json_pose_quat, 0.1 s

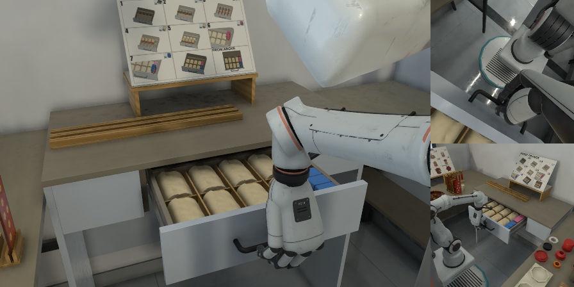R 385 0 44, 57 0 -82, -82 -1 -57, 0, tips 22 56 176, 31 76 178, 6 77 177, -17 80 173, -39 76 155. Base. Camera -147 332 583, 85 -29 -44, -33 -94 -1
{"arm": {"position": [0.385, 0.000, 0.044], "rotation": [0.211, -0.678, 0.671, -0.212], "gripper": 0.000, "thumb": [0.022, 0.056, 0.176], "index": [0.031, 0.076, 0.178], "middle": [0.006, 0.077, 0.177], "ring": [-0.017, 0.080, 0.173], "little": [-0.039, 0.076, 0.155]}, "base": [0.000, 0.000, 0.000]}

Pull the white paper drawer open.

{"arm": {"position": [0.383, 0.001, 0.046], "rotation": [0.211, -0.677, 0.673, -0.211], "thumb": [0.025, 0.088, 0.161], "index": [0.029, 0.058, 0.170], "middle": [0.007, 0.069, 0.173], "ring": [-0.017, 0.074, 0.171]}, "base": [-0.007, 0.000, 0.000]}
